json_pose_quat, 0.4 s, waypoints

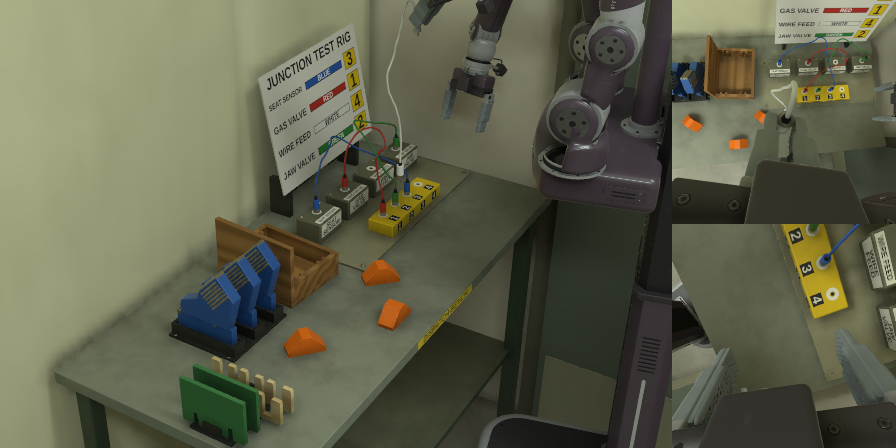R 363 -273 235, 13 25 -96, 91 -41 1, 94. L 391 110 632, 50 -28 -82, -47 -88 1, 14. Base. Camera -66 2074 1381, 26 -81 -52, -95 -31 0
{"right": {"position": [0.363, -0.273, 0.235], "rotation": [0.072, -0.832, -0.537, -0.122], "gripper": 0.094}, "left": {"position": [0.391, 0.110, 0.632], "rotation": [0.076, 0.925, -0.232, 0.292], "gripper": 0.014}, "base": [0.000, 0.000, 0.000]}

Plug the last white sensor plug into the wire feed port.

{"right": {"position": [0.362, -0.273, 0.234], "rotation": [0.072, -0.831, -0.539, -0.121]}, "left": {"position": [0.390, 0.107, 0.629], "rotation": [0.077, 0.924, -0.234, 0.292], "gripper": 0.000}}
